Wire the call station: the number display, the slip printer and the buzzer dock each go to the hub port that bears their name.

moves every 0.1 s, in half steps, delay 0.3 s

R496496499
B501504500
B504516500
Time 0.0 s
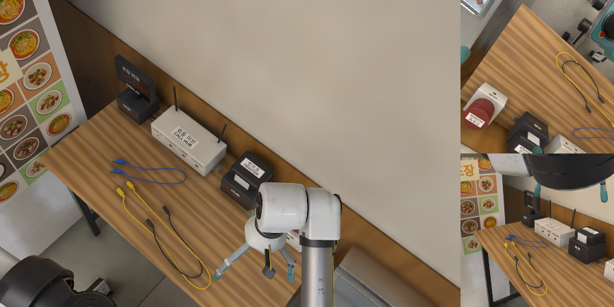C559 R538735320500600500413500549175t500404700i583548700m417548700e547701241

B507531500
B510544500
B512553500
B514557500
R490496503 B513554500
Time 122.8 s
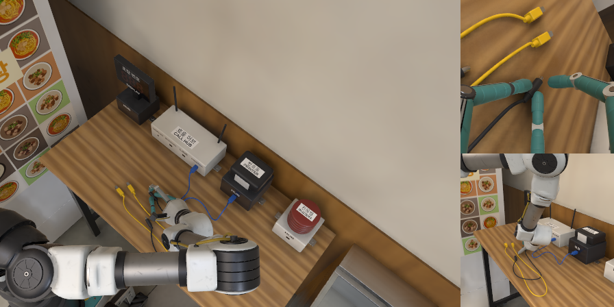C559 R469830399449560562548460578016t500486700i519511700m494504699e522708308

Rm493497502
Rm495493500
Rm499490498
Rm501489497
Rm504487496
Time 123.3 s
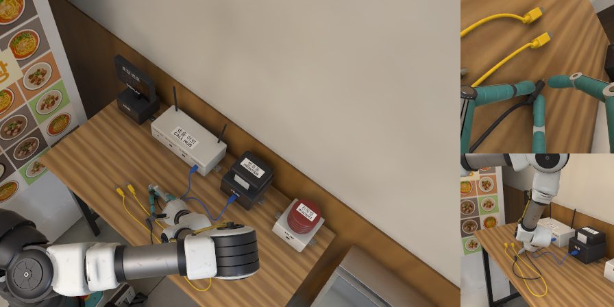C559 R468831399449559563548459578017t500490699i519511700m491509701e522706314

R498500499m506486496
R499488497
R496478499
R496468499
R496460501
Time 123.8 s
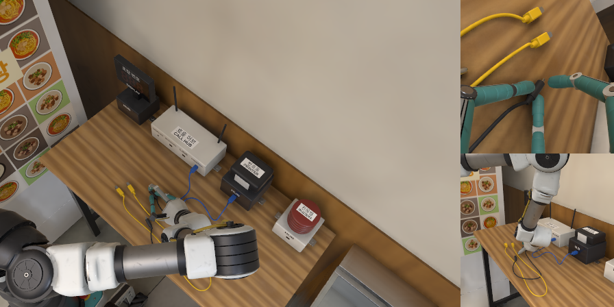C559 R469831399449559563548459577017t500489699i519511700m491507700e522706314

R497456503
R497456501
R498458499e492464497
R496468499e494470500
R494480498e496482505
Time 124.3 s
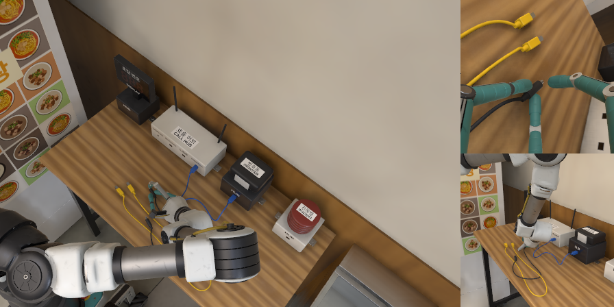C559 R469824399449559563548460578018t500486700i519511700m490503700e521700310

hold
hold
hold
hold
hold
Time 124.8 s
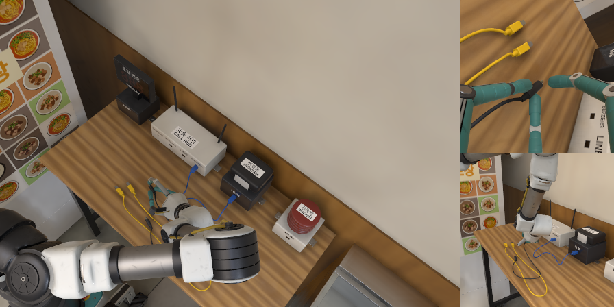C559 R469819399449559562548460578018t500486700i519511700m490503700e520696310

hold
R497496501
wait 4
Re506520470
Re510538446
Re512548428
Re508548437
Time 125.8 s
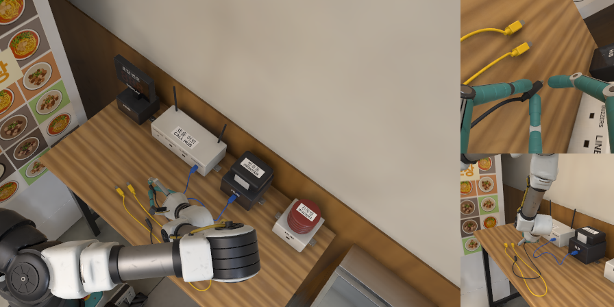C559 R469819399449559562548459578018t500486700i519511700m490503700e520696310

R498498499502500501500e505546447
Re503538459
Re502532463
Re500532468
Re500528475
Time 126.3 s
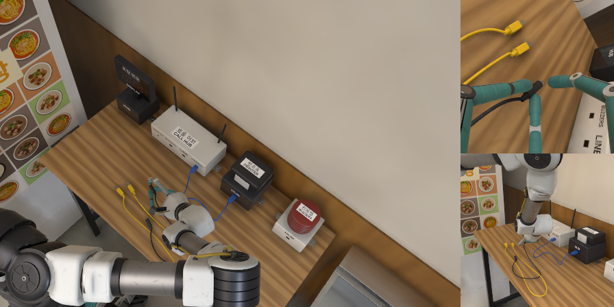C559 R469819399449559563548459578018t500486700i519511700m489503700e522707295

Re500526475
R501490490500504500500
R508482475500512500500
R513474468500516500500
R514472465500516500500e480504421
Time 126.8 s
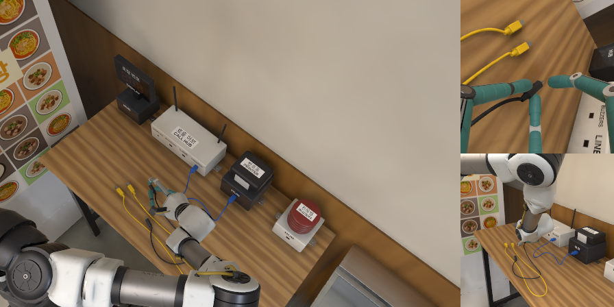C559 R469819399449559563548459578018t500486700i519511700m489503700e522712290

R513472467500514500500e479502425
R513476468500514500500
R510478472500512500500
R506480475502512501500
R504482476500510500500
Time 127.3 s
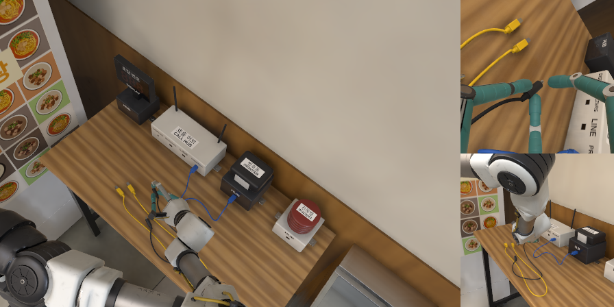C559 R473815394455559567555459573018t500486700i519511700m489503700e519713276

R503482478500510500500
R500488487500510500500
R494492504500512500500
R490498516498514499500
R487500521499514497500
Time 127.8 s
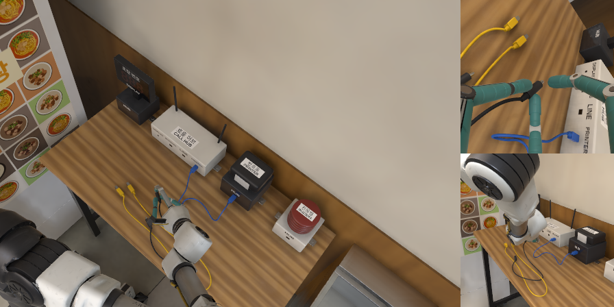C559 R475810388461559571561459567018t500486700i519511700m489503700e514713263

R486502523499514497500
R485500525501514498500
R482502534501518498500
R476504551499528496500
R468504569499538496500e512588546
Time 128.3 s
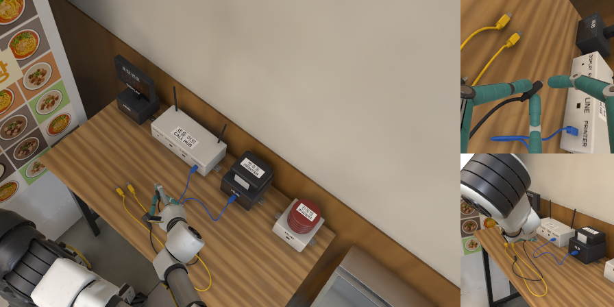C559 R474811391468560574567459562018t500486700i519511700m489503700e513723261

R462500582501544496500e512604570
R462498586501546496500e507616585
R463500585499546496500
R464504583497546495500
R463506585497546495500e465650621
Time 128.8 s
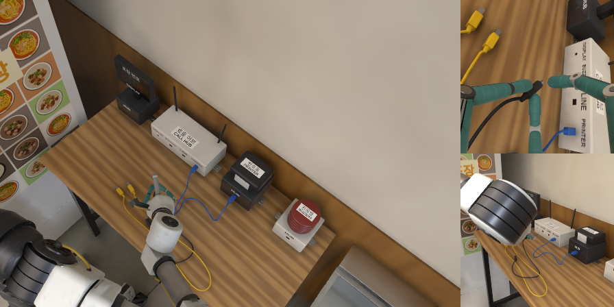C559 R471812402485561578577458548018t500486700i519511700m489503700e514737267

R462506588497546495500e450650635
R461508590498546493500e434642646
R459510592498548493500e420626657
R458508593498548493500e408608659
R460510592499546496500e402588653
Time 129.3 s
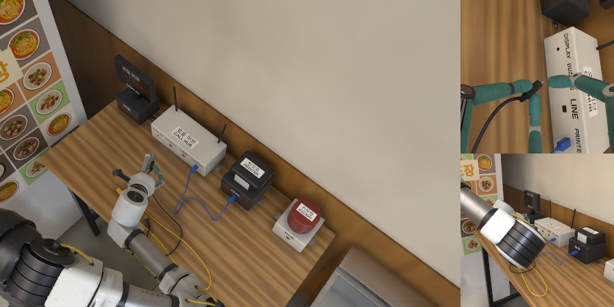C559 R465814422514561578588456519018t500486700i519511700m490502700e508772298

R469516587499544496500e403568636
R483520575499540496500e417546609
R500524557499530496500
R511520537499520497500
R511514518
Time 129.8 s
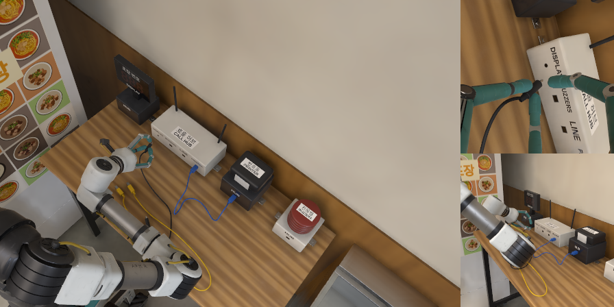C559 R461816439538561569588453493018t500486700i519511700m490502700e492788324

hold
R500500500
hold
hold
hold
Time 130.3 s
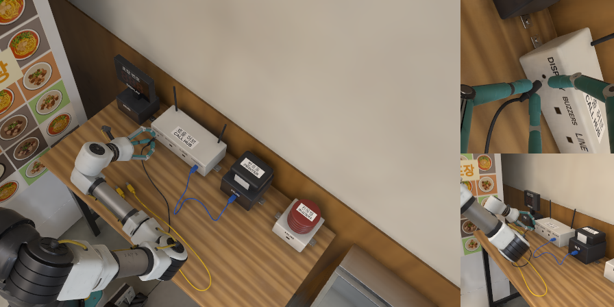C559 R462820446549561562585452481018t500486700i519511700m490502700e484792334

R497496508500504500500
R499496515497508501500
R501496515
R503500510
R503504503
R504504501
R504504501
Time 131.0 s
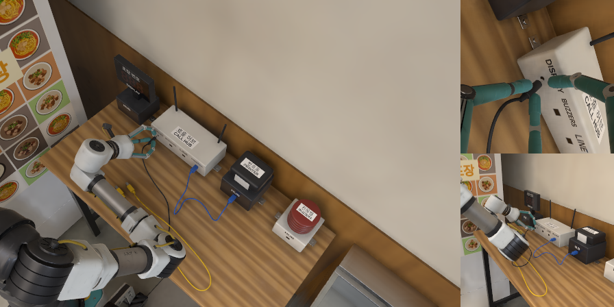C559 R463820448550562560585452478018t500486700i519511700m490502700e483792336

R502502501
R501500503
Rm499508502
R499496504
R497494503
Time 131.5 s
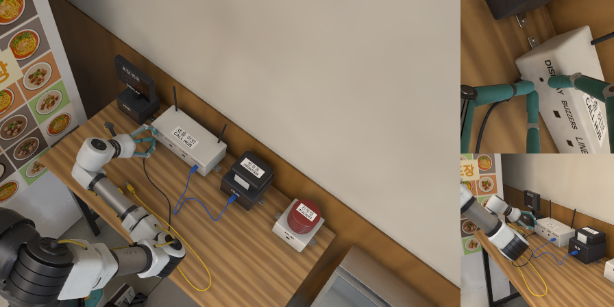C559 R464821449550562560585452478014t500489699i519511700m493497698e483792336

hold
hold
hold
R491498490502496501500t500493501i494497500m494503500
R486498480504492501500t500488501i499500500m489506500e518496477
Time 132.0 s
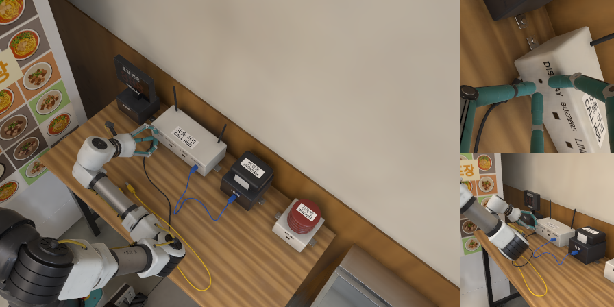C559 R464821449550562560585452478013t500491699i519511700m493504700e482792336

R485500476507482504500t500486501i503502500m487507500
R484500478510474508500t500491500
R487502481511468510500m496502500
R485502482512468508500
R487500487508478507500
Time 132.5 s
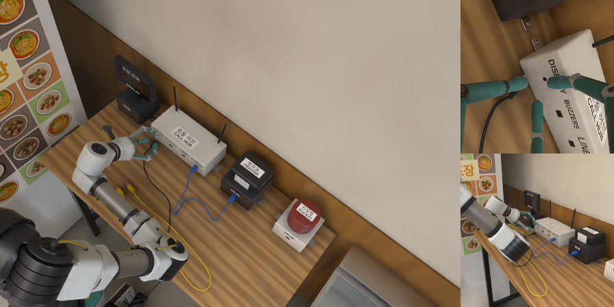C559 R462821447546561564587454482031t500478700i519511700m481511700e485792333

R492498493505488504500
hold
hold
hold
hold
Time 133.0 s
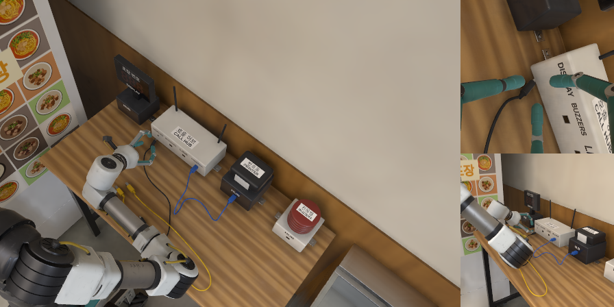C559 R459821445531559574591459494036t500476700i521512700m479512700e492789322

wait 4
R508512509t500506500i495497500m505497500
R516524520e506494500
R520534523t500502499i497498499m503499499e504496501
R513534519t500506498i492495497m508496497e502498501
R506530513t500501500i499500500m501500500
R502526507i501501501
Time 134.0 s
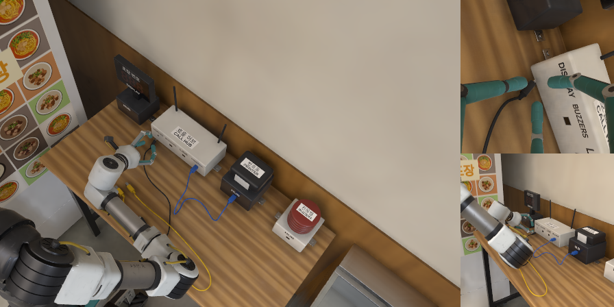C559 R461823446531559574591459494027t500480700i517510700m483510700e492789321

R501516504
hold
Rm499500500
hold
hold
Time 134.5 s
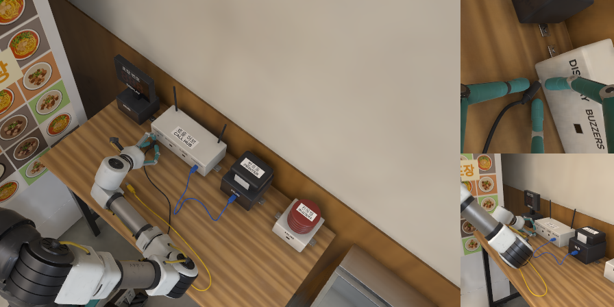C559 R463830449531559574591459494023t500482699i515509699m485509699e492789322

Rt500503500i500499500m502499501
Rt500502500
Rt500503500
Rt500503500m503499500
Rt500503500m503498500
Rt500504499m503498500
Rt500504499m503498499
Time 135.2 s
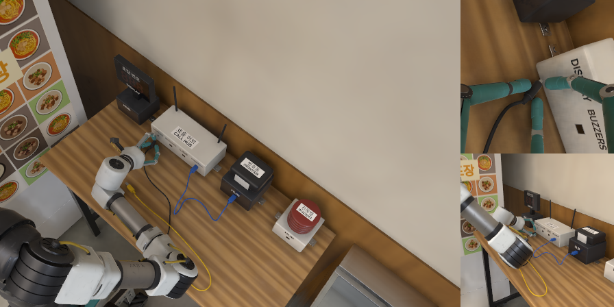C559 R463830450531559575591459494019t500486699i516509699m486508700e492790322

Rt500504499m503498499
Rm504497499
Rt500503499
Rm503496499
Rm503495498
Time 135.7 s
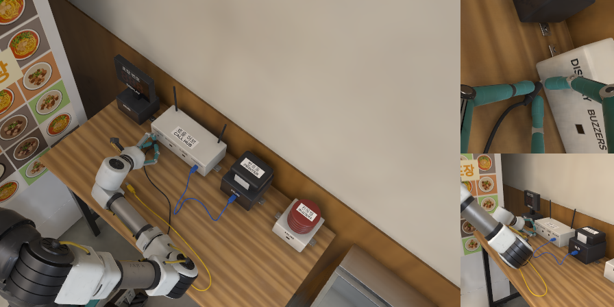C559 R463830450531559575591459494015t500489699i516509699m489507700e492790322

hold
hold
R494500492m508493497
R492504485
R491506482m508492497
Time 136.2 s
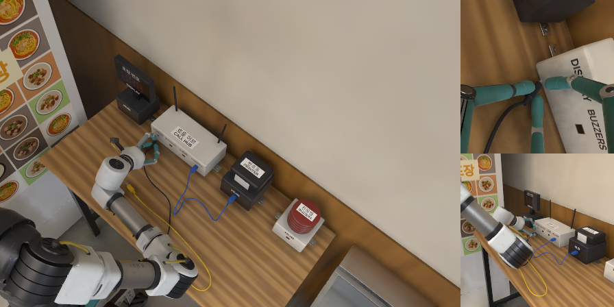C559 R463830450531559575591459494014t500490699i516509699m489506700e492790322

R492506485m508492497
Rm507491497
Rm506489497
hold
hold
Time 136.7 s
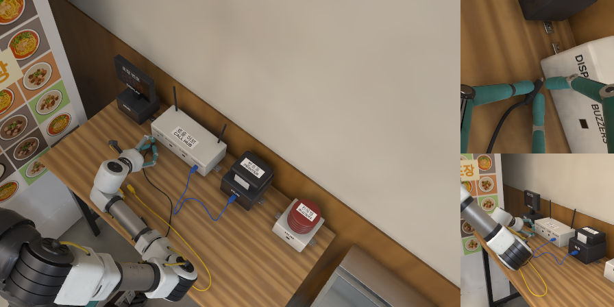C559 R462831447531559575591459494013t500488699i516509699m493506700e492790320

Rt500509498i503503500m496497500
Rm495495500
Ri503502500m494493500
R499502497m498490499
Rt500505499m503488497
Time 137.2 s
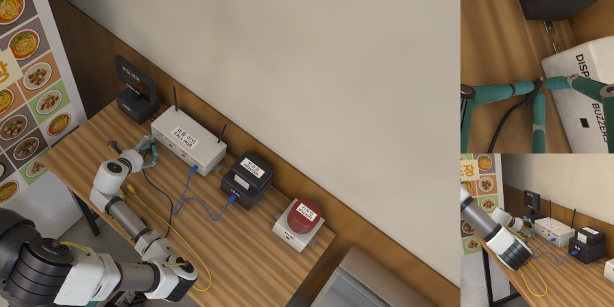C559 R462831447531559575591459494014t500490699i517510699m492508700e491790320

Rt500506499m507486496
R499504497500500500500
hold
hold
Rm505494498
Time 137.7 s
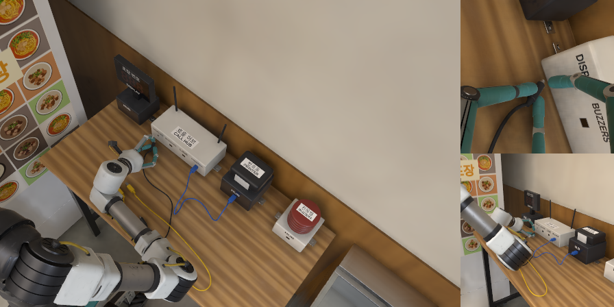C559 R462830447531559575591459494015t500493699i519511700m489509701e491790319

Rm508490496
Rm508488496
Rm507486496
hold
R499498497m507486496
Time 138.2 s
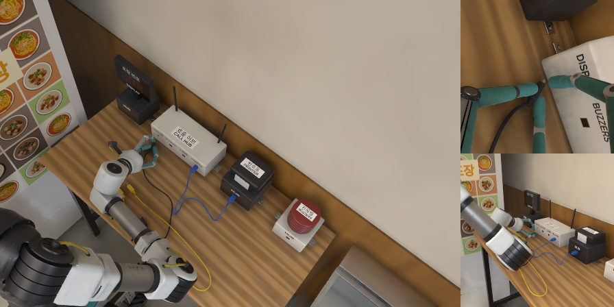C559 R462831447531558575591460494015t500494699i519511700m490510701e491790319

R499490497
R499478497
R498468499e511488506
R497460501e512486508
R496458501e511486510
R496464501
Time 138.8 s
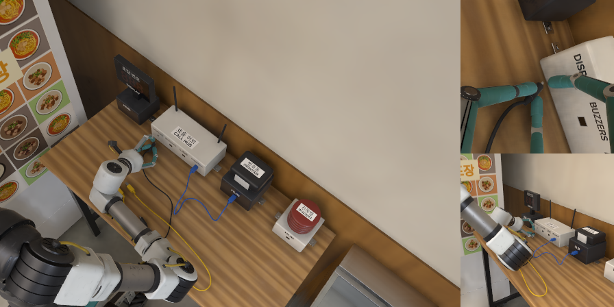C559 R462829447531559575591460494016t500493699i519511700m487506701e492790319

hold
hold
Rm501505500
hold
hold
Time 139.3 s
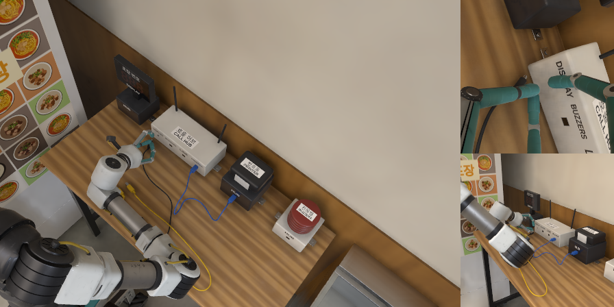C559 R462823447531559575591460494010t500497698i519511700m491500699e493788321

R493494502486496504500t500487502i493496500m497503500
R490490505471494509500t500481502i498499500m492506500
R485486508459490514500t500480502i503502500m488507500
R483488507452490516500e517456567
R480488504452488516500i504502500
